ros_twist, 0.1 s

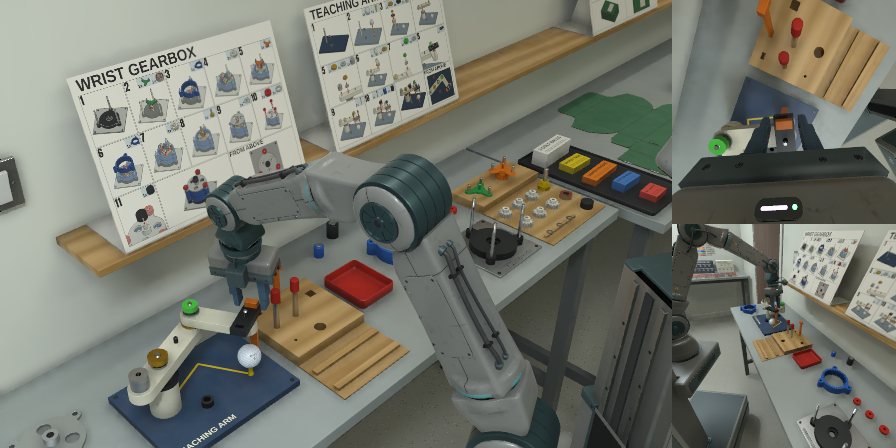R 355 -424 165, -9 -15 -98, -87 50 0, 39. Base. Camera 473 632 989, -21 -82 -54, -97 25 0

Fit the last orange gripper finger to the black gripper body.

twist: {linear: {x: -0.003, y: -0.009, z: 0.100}, angular: {x: 0.00, y: 0.00, z: 0.17}}
gripper: {position: 0.039}
cmd_vel: {linear: {x: 0.000, y: 0.000}, angular: {z: 0.00}}
